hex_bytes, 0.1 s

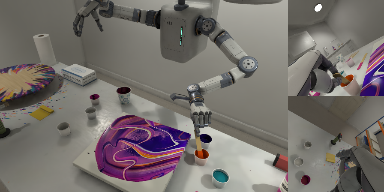R -263 277 988, 0 100 0, -79 0 -61, 96, tips 15 -12 123, 21 106 124, 4 106 125, -13 107 122, -28 104 102. L 205 589 610, -1 71 -70, 3 70 71, 0, tips 15 -42 124, 16 -54 125, 6 -44 64, -10 -41 58, -21 -40 52. Camera 683, -1 55 83, 100 2 0

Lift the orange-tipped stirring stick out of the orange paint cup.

8008008008008008000008008008008008008008008008008008008008008008008017F77E4800800800FFF800800800800800800800800800800800800800800800
